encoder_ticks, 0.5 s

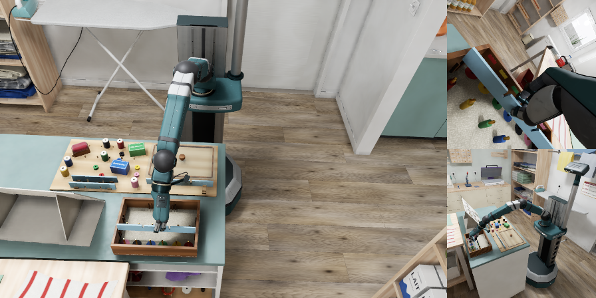R joints 10 52 62 21 -16, 816 -123 83, 11 -19 -98, 99 6 10, 0, tips 16 39 123, 22 51 125, 4 51 125. Torso joints 588. Base. Camera 1416 28 1133, -68 5 -73, 2 100 6
2158,2642,2754,2292,1864,0,16,39,123,22,51,125,4,51,125,588,0,0,2048

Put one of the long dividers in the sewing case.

2158,2647,2764,2275,1864,0,21,70,107,19,32,115,5,36,116,588,0,0,2048
